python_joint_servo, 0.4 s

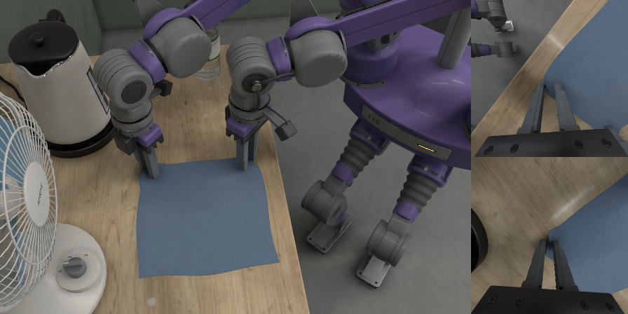R joints 14 27 90 4 79 -16, 527 -313 13, 0 1 -100, -2 100 1, 14. L joints -41 23 97 -8 80 -48, 394 -180 13, 2 0 -100, 100 2 2, 18. Torso joints 149. Camera 822 139 761, -45 -37 -81, -62 78 -1
right.servo_j([0.250, 0.467, 1.575, 0.065, 1.382, -0.275])
right.gripper.move(0.014)
left.servo_j([-0.708, 0.406, 1.691, -0.147, 1.403, -0.833])
left.gripper.move(0.018)
torso.move(0.149)

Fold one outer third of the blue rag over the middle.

right.servo_j([0.242, 0.458, 1.589, 0.064, 1.381, -0.268])
right.gripper.move(0.008)
left.servo_j([-0.700, 0.430, 1.682, -0.137, 1.406, -0.843])
left.gripper.move(0.005)
